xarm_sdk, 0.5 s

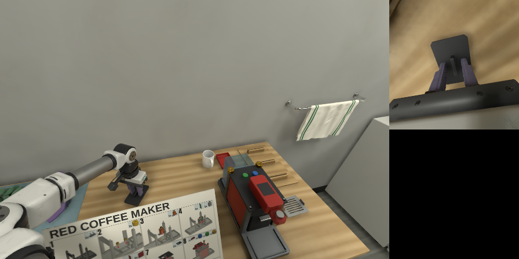R 770 118 27, 0 0 -100, 48 88 0, 29. Base. Camera 256 -21 680, 80 -19 -57, -23 -97 0
arm.set_servo_cartesian([770.4, 118.1, 27.0, 179.9, 0.1, 151.2])
arm.set_gripper_position(227)
base.move(0.0, 0.0, 0.0)

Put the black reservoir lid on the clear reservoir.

arm.set_servo_cartesian([770.4, 118.2, 25.8, 179.9, 0.1, 151.2])
arm.set_gripper_position(3)
base.move(0.0, -0.1, 0.0)
